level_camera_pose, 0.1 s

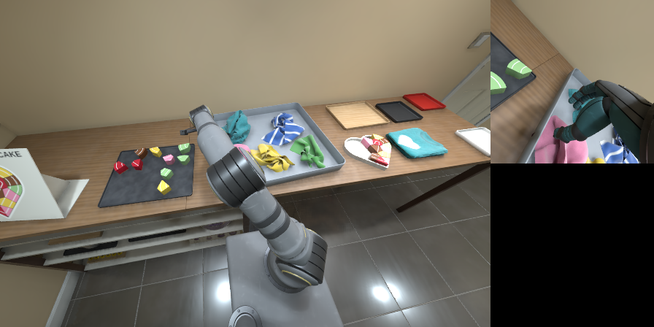R -167 512 546, 0 100 0, -13 0 99, 49, tips 12 9 105, 18 70 105, 3 70 106. Base. Head -10 52. Camera 678, 0 79 62, 100 0 0
R458628386500600500487500599049t500500500i500500500m500500500 B500500500 E500500

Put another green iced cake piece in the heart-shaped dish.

Rt500501500 B504542500
